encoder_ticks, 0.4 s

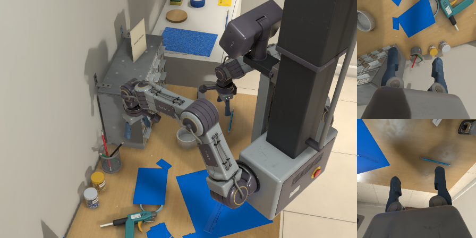R joints 148 7 34 104 36 -47 116, 384 -128 186, -1 -2 -100, 90 -44 0, 72. L joints 159 2 -7 86 -1 -73 -6, 426 268 306, 0 0 -100, 0 100 0, 72. Torso joints 380. Base. Camera -455 853 1400, 53 -47 -71, -67 -74 -2
3729,2129,2437,3236,2454,1519,3367,72,3859,2073,1971,3024,2034,1214,1981,72,380,0,0,2048

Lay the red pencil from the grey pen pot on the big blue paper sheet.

3729,2129,2437,3235,2454,1519,3367,72,3859,2085,1961,3060,2019,1333,1951,59,380,0,0,2048
